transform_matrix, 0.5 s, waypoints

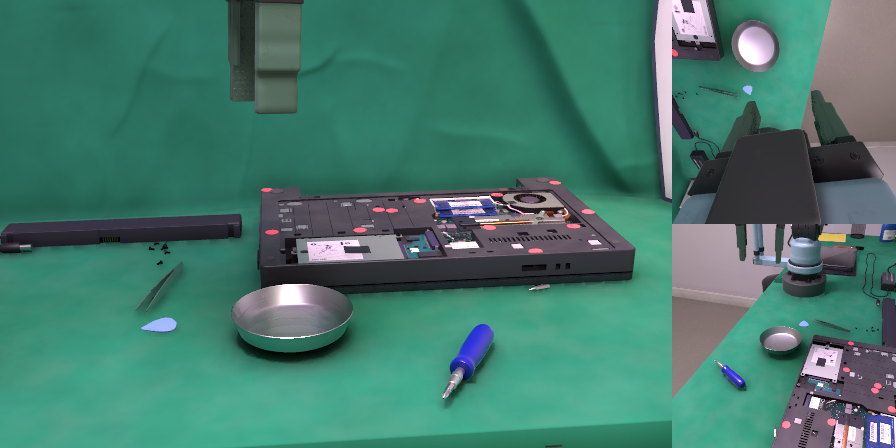R 341 -21 226, -5 -8 -100, 26 -96 7, 66. Camera 350 -612 337, 7 94 -34, 100 -8 -2
matrix: 0.963 0.265 -0.053 0.341 0.260 -0.962 -0.084 -0.021 -0.073 0.067 -0.995 0.226; gripper: 0.066

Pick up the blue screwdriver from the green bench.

matrix: 0.745 0.655 -0.126 0.430 0.622 -0.750 -0.226 -0.015 -0.243 0.089 -0.966 0.143; gripper: 0.048
